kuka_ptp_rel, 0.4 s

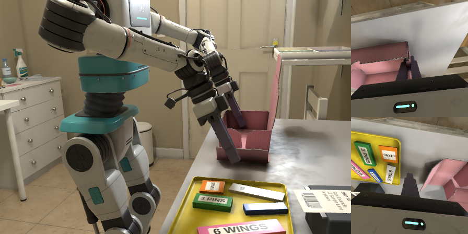R joints 71 66 -97 118 46 -60 67, 475 -301 56, 44 -2 -90, 3 100 -1, 0. L joints 67 34 -96 109 39 -74 83, 486 110 29, 44 -1 -90, 3 100 0, 10. Torso joints 389. Base. Camera 508 -1043 361, -23 94 -26, 97 23 -4

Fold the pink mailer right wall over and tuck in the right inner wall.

R: PTP_REL {A1 -3.59, A2 -3.83, A3 1.31, A4 -1.27, A5 -1.23, A6 4.47, A7 4.92}
R: GRIP(46.8)
L: PTP_REL {A1 0.10, A2 -0.20, A3 -0.66, A4 -0.65, A5 -0.10, A6 0.73, A7 0.19}
L: GRIP(7.8)
SET_torso({t1 2.8})
